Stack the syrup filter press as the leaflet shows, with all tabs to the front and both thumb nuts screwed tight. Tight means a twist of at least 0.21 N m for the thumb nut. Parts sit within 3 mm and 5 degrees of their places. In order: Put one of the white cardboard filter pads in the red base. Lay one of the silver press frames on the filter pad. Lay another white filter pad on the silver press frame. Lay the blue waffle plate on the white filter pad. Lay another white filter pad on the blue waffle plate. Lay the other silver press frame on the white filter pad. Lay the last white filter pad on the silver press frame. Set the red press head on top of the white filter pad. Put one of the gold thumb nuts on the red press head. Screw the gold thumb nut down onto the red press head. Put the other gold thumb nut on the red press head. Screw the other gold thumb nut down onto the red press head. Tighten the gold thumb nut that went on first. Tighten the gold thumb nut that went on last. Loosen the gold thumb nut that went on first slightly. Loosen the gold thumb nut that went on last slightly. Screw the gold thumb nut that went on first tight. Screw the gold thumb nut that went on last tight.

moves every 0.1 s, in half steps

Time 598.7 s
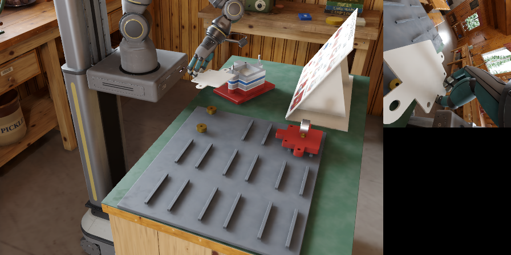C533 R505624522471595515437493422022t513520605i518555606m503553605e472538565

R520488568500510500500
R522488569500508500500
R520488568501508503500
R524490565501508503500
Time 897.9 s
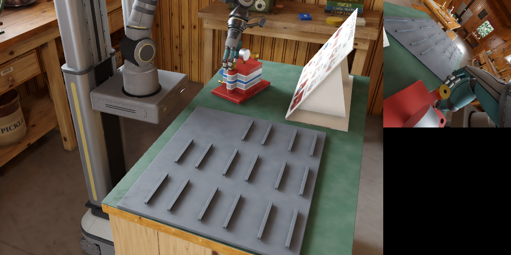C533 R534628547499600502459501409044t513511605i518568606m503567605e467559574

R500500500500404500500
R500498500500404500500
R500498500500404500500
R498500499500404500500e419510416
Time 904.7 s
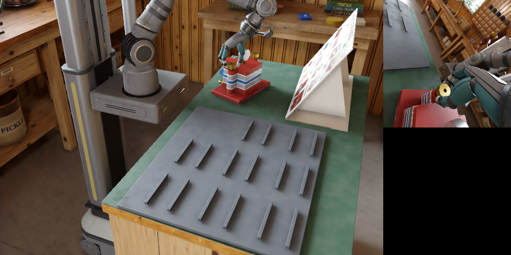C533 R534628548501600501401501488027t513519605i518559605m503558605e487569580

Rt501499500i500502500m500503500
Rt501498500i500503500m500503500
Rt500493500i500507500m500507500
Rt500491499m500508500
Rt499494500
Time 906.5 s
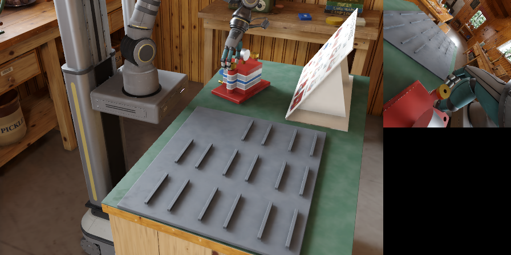C533 R534628547500600502446501416044t513511605i518568605m503568605e472561577

R500500500500404500500
R500500500500404500500
R500500500500404500500
R500500500500402500500
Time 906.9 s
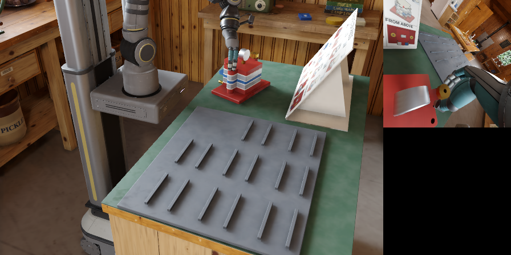C533 R534628548499600501501501400044t513511605i518568605m503568605e459558567

R500500500500402500500e420504419
R500500500500404500500
R500500500500404500500
R501500498501404498500e428532416
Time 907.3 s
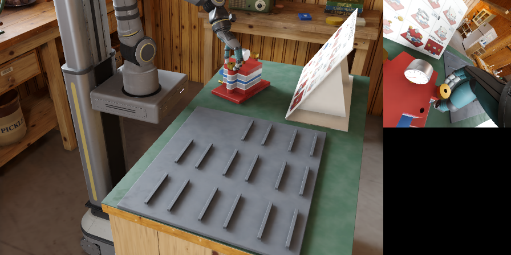C533 R535628548498600500550501413044t513511605i518568605m503568605e445559554

R499498497501404498500
R499500497500402500500
R499500497500406500500e452556409
R501500498500414500500
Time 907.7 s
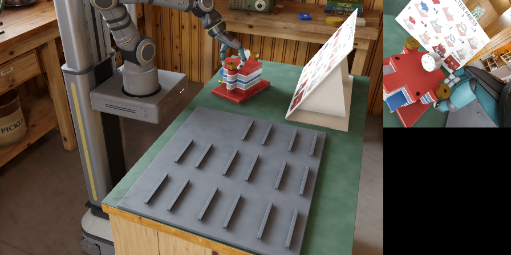C533 R534628548498600499589501454044t513511605i518568605m503568605e434567539

R501500498502426501500
R500500500500442500500
R500500500500458500500
R500500500
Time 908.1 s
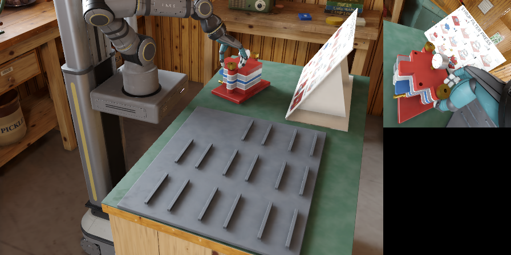C533 R534628549499600499600501493044t513511605i518568605m503568605e432575528

hold
hold
hold
Rt500505500i500495500m500496500
Rt500510500i500490500m500490500
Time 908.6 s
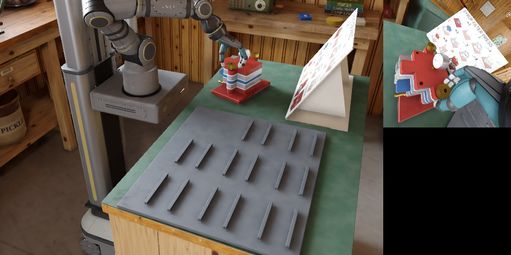C533 R534628549499600499600501495040t513513605i518566605m503566605e432576527

Rt500512500i500488500m500488500
Rt500503500i500496500m500497500
Rt500505498i500497499m500499499
Rt500511497i500494498m500499499
Rt501515496i500491498m500496499
Rt500510498i500493499m500498500
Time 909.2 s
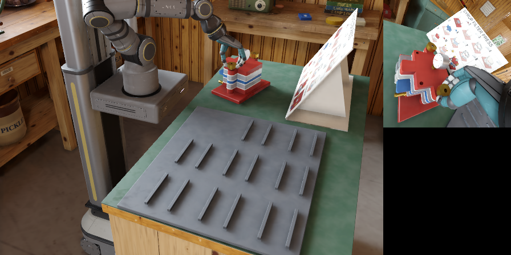C533 R534628549499600499600501494024t513521604i518558605m503558605e432576527

R501500498500502500500t500511497i499492498m500497499e502504496
R503500499500508500500t500510498
R503500499500520500500t500511498m500496499
R503500499500532500500
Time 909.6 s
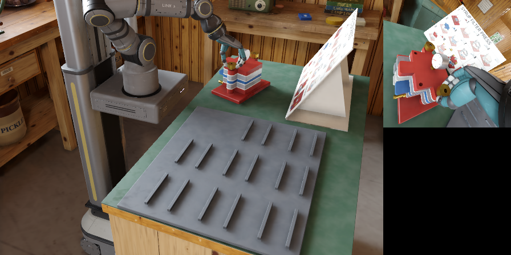C533 R534628549499600499599501488024t513521604i518558605m503558605e432576527

R501500498500544500500t501513497i500492498
R501500498500554500500t502514496e511456559
R501502498500562500500t502515496i499491498m500496499
R502502496500564500500
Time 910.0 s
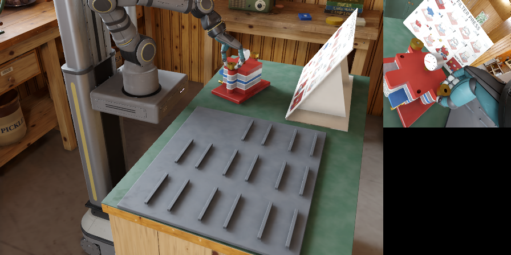C533 R534628549499600499590501457024t513521604i518558605m503558605e433568537

R502502496500566500500i499490498
R502500496500566500500t501516495i499489497m501495498
R502500496500566500500e542472553
R502500496500566500500
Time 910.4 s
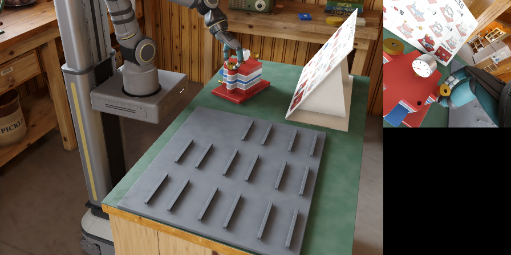C533 R535628548499600500571501429024t513521604i518558605m504557605e439562548

R502500496500566500500
R502500496500566500500
R502500496500564500500
R500500496500564500500
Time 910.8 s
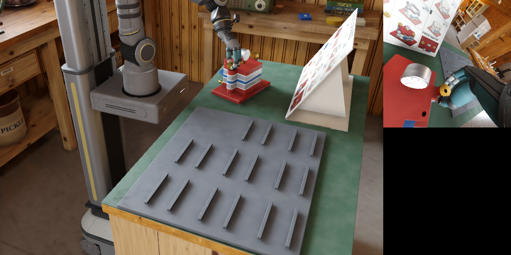C533 R535628548499600501534501406024t513521604i517557605m504557604e448559557

R500500496500564500500
R499500497500566500500
R499500497500566500500
R499500497500566500500
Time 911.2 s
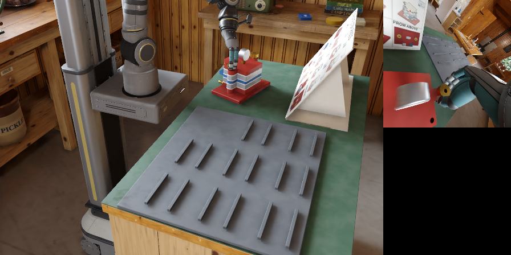C533 R535628548499600501495501400024t513521604i517557605m504557604e457558566

R499500497500564500500
R499498497502564501500
R499498497502564501500
R499498497500566500500
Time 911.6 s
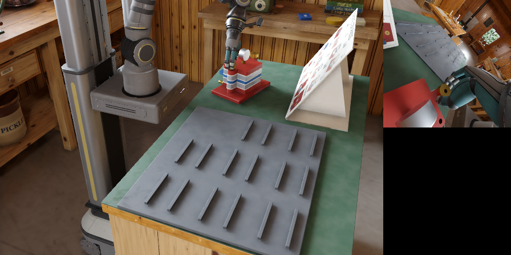C533 R534628547500600502458501409024t513521604i517557605m504557604e466559573

R499500497499566502500e553518539
R499500497500566500500
R499500497500564500500
R499500497500564500500
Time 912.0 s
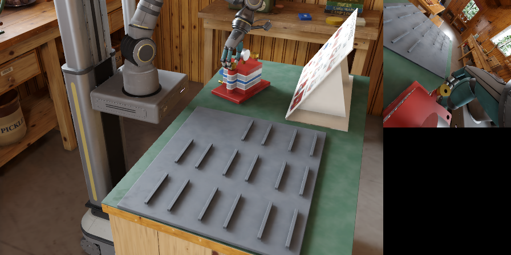C533 R534628547500600501426501432024t513521604i517557605m504557604e475562578

R499500497500564500500t503517496
R497500497500566500500
R497500497500564500500
R497500497502558501500
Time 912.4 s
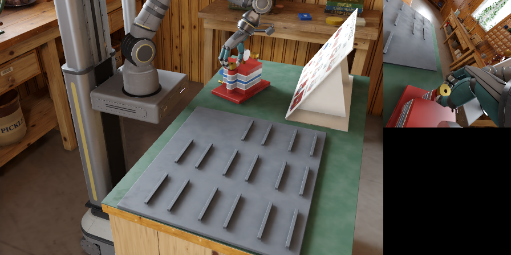C533 R534628547501600501406501465024t513521604i517557605m504557604e483566580

R497500497502550501500
R499500497500538500500
R499500497500526500500
R499500497500514500500
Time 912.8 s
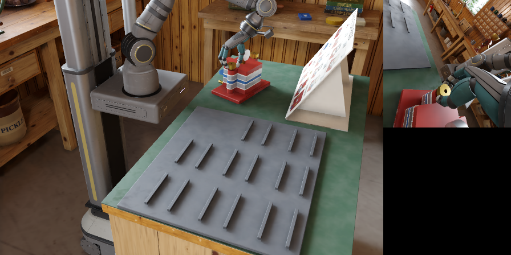C533 R534628547501600501401501486023t513521604i517557605m504557604e487568580

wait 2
Rt502515496i500492498m500496499
Rt501506499i500497500m500498500
Rt500499500i500501500m500501500
Rt500499500m500501500
Rt500499500i500502500m500502500
Rt500498500i500502500m500503500
Rt500495500i500505500m500505500
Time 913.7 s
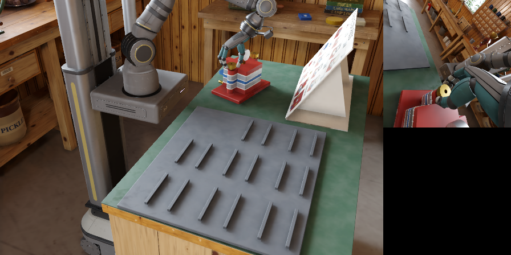C533 R534629547501600501401501488028t513518605i518559605m504560605e487569579

Rt500491500i500508500m500508500
Rt500493500
Rt500496500
hold
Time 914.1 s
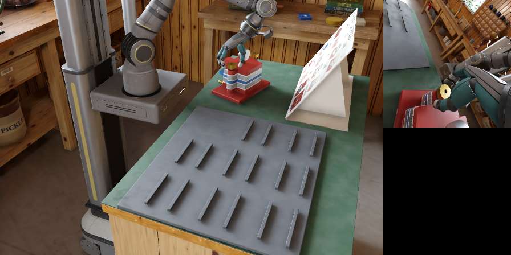C533 R533629547501600501401501488043t513511605i518566605m504567605e487569579

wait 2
R500500500500490500500
R500500500500480500500
R500500500500460500500
R500500500500444500500
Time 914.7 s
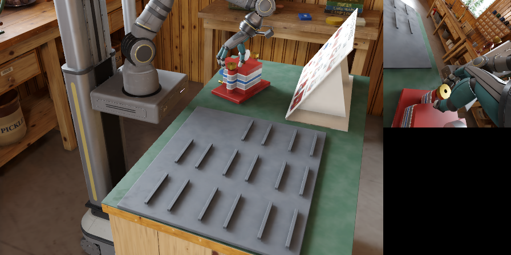C533 R534629547501600501403501478044t513511605i518567605m504567605e486568580

R501498498500426500500
R501498498500414500500
R503498499500406500500
R502498501500402500500
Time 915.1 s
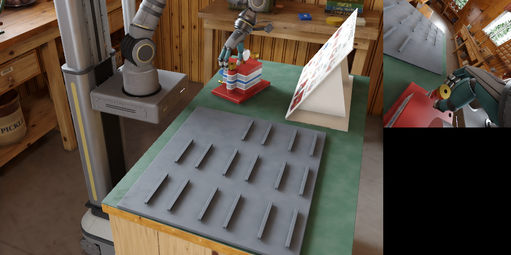C533 R534629547500600502424501435044t513511605i518567605m504567605e477563579

R502498501500402500500
R500498500500402500500
R500500500500404500500
R500500500500404500500
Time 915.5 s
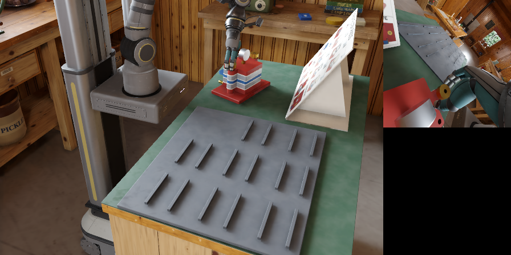C533 R534628547499600501465501406044t513511605i518567605m504567605e464559572

R500500500500404500500
R500500500501402498500e417502420
R498500499501402498500
R499500497501404498500
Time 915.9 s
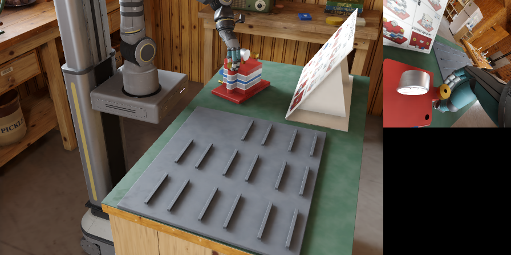C533 R535629548499600501530501405044t513511605i518567605m504567605e450558559

R501500498500404500500e427526418
R500498500500404500500
R500500500500402500500
R500498500500404500500e447552411
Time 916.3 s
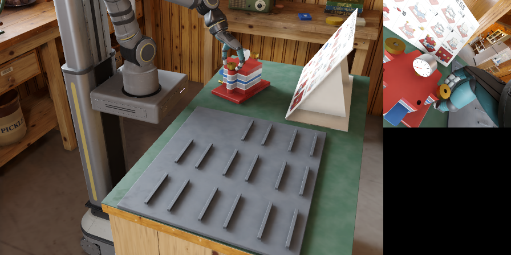C533 R535628548498600500577501437044t513511605i518567605m504567605e438563545

R500500500500410500500
R501500498500418500500
R499502497500434500500
R499500497500450500500e493548440
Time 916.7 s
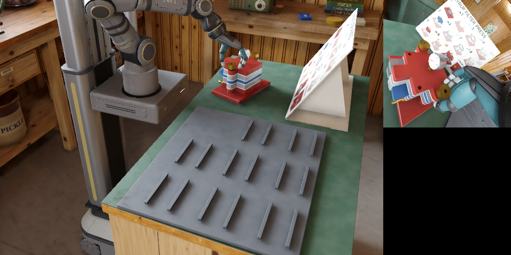C533 R534628549499600499598501481044t513511605i518567605m504567605e432573531

R500502500500470500500
hold
R501500498
hold
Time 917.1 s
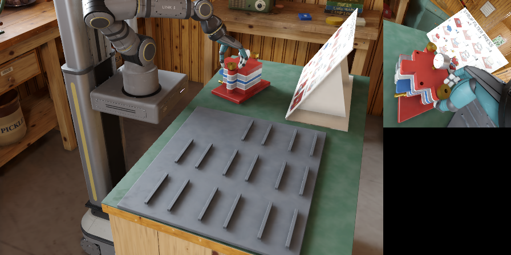C533 R534629549499600499600501495044t513511605i518567605m504567605e432577526

hold
Rt500503500i500499500m500499500
Rt500509500i500493500m500493500
Rt500513500i500488500m500489500
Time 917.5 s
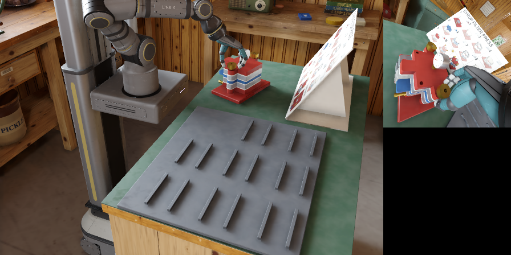C533 R534629549499600499600501494036t513515605i518564605m504564605e432577526

Rt500512500i500488500m500489500
Rt500502499i500499500m499500500
R500500500t500505498i500497499m500502500
Rt501511497i500494498m500500499
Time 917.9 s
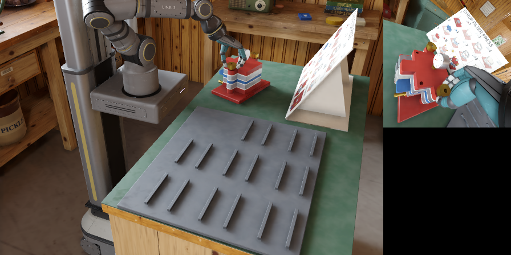C533 R534629549499600499600501494026t513521604i518560605m503560605e432577526

Rt501514496i500491497m500497499
hold
R501500498500506500500t501514496i499489497m500495499
R501500498500514500500i499489498
R501498498500526500500
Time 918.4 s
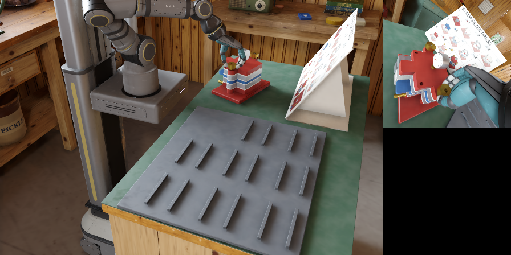C533 R534629549499600499599501490024t513522604i518559605m503559605e432576527

R502498496500538500500t502515496
R502498496502550501500i499489497e507458553
R502498496502558501500
R502500496500562500500
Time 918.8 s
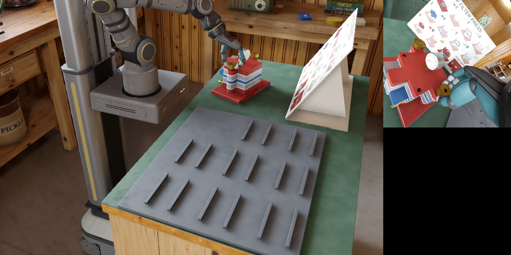C533 R534629549499600500592501462024t513522604i518559605m503559605e433569536

R502500496500566500500
R502500496500566500500e533464558
R502498496500566500500
R502498496500566500500
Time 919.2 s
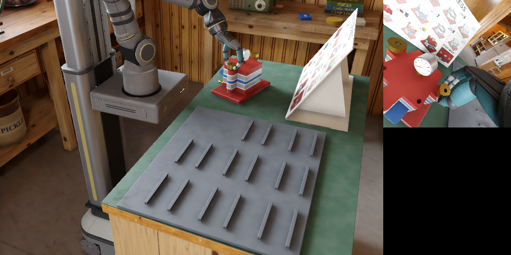C533 R534629548499600500571501429024t514522604i518558605m503558605e438563547

R502498496500566500500
R502500496500566500500
R500500496499566502500
R499500497499566502500t500516495
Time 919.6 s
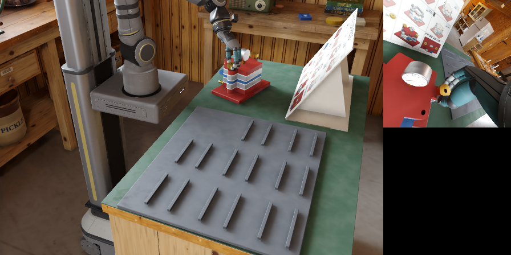C533 R535629548499600501538501408024t514521604i518558605m503558605e446559556

R499500497500566500500
R499500497500564500500
R499500497500564500500
R500498496499566502500
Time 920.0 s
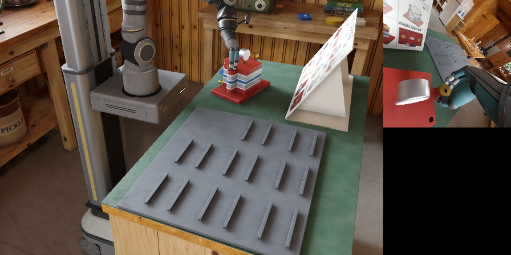C533 R535629548499600501501501400024t513522604i518558605m503558605e456558565

R500498496500566500500
R500498496500566500500
R497498497500566500500
R497498497502566501500
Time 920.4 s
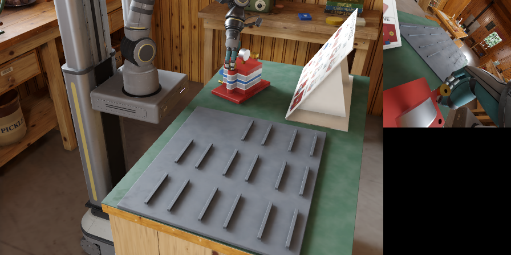C533 R535629548500600501467501406024t513521604i518558605m503558605e465559572

R497498497502566501500e553518539
R497498497502564501500
R497498497500564500500
R497498497500564500500
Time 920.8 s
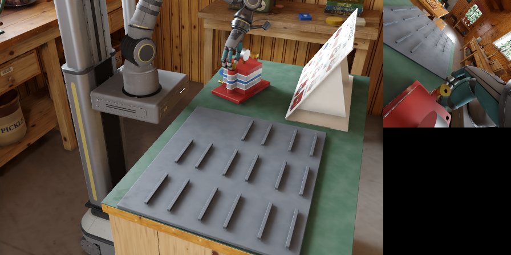C533 R534629547500600501430501428024t513521604i518557605m503558605e474562578

R497498497500566500500
R499498497502566501500
R499498497502566501500
R498500499502562501500
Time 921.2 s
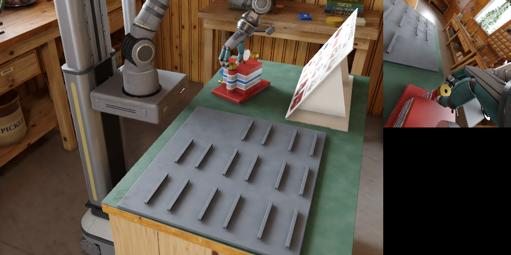C533 R534629547500600501408501461024t512521604i518557605m503558605e482566580

R498500499500556500500
R498500499500544500500
R498498499500532500500
R498498499503520499500
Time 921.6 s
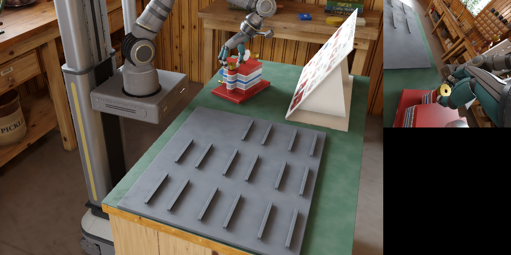C533 R534629547500600501401501485024t512522604i518557605m503558605e487569580

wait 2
R498500499500500500500
hold
Rt502514497i499492498
Rt501506499i500497499m500498499
Rt500499500i500501500m500501500
hold
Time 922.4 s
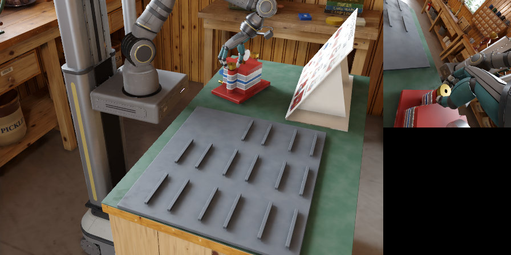C533 R534629547501600501401501488025t512521604i518558605m503558605e487569580

Rt500499500i500502500m500502500
Rt500498500i500502500m500503500
Rt500495500i500505500m500505500
Rt500491500i500508500m500507500
Rt500493500
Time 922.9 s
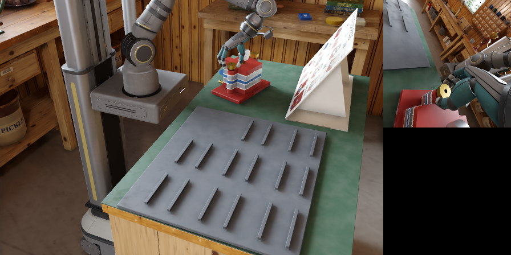C533 R533629547501600501401501488036t512515604i518563605m503564605e487569580

hold
hold
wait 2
R501498498500492500500
R501498498500480500500
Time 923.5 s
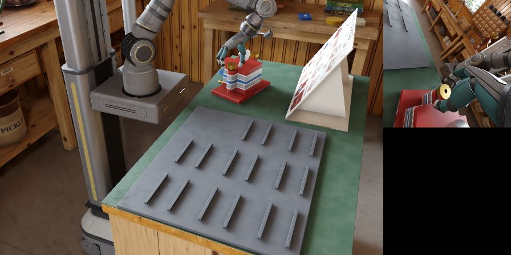C533 R534629547501600501401501487044t512511604i518567605m503567605e487569580

R501498498500460500500
R500498500500442500500
R500500500500426500500
R500500500500414500500
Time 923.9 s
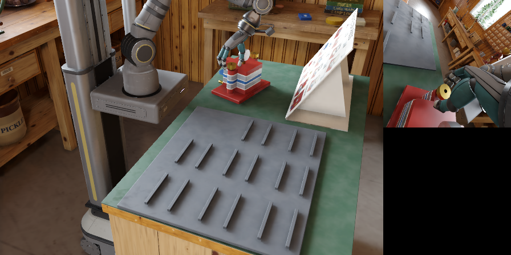C533 R534629547500600502409501458044t512511604i518567605m503567605e482566580

R501498498500406500500
R501498498500402500500
R500498500500402500500
R500498500500402500500
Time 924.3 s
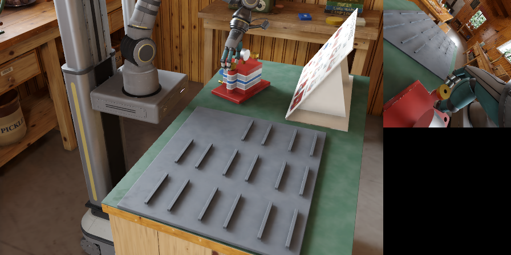C533 R534629547499600502446501416044t512511604i518567605m503567605e471561576

R500500500500404500500
R501500498500404500500
R500502500500404500500
R500500500501402498500
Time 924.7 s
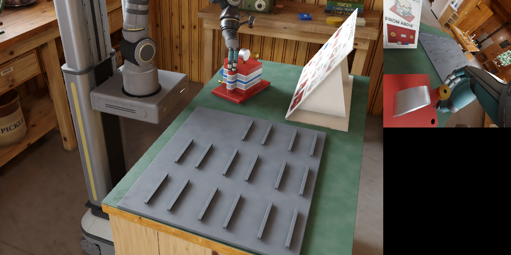C533 R534629547498600501501501400044t512511604i518567605m503567605e457558566

R500500500501402498500e420508419
R500500500501404498500
R500500500500404500500
R500500500500404500500e431536417
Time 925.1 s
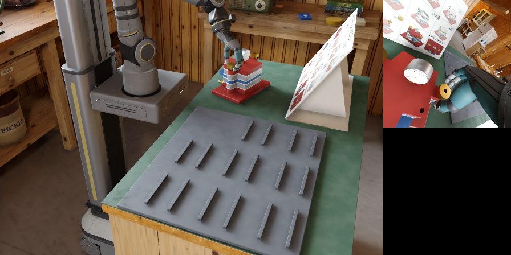C533 R535629548498600500556501417044t512511604i518567605m503567605e444560553

R498498499500404500500
R498500499500404500500
R501500498500410500500e459558410
R501500498500418500500
